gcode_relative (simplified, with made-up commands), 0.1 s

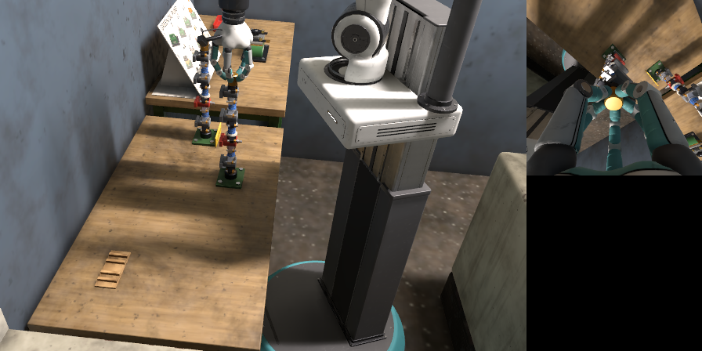R 318 -198 356, 0 -1 -100, -49 -87 1, 23, tips 0 -20 146, 17 -7 146, 12 15 146, -10 17 146, -19 -6 146. Base. Camera 618 1004 937, -26 -76 -60, -96 28 6

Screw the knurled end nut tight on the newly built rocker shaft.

G91 G1 X-0.1 Y0.2 Z0.8 A0.0 B0.0 C-1.4 S8.1
M100 (index) 0.5 1.1 -0.2
M100 (ring) -0.9 -0.2 0.0
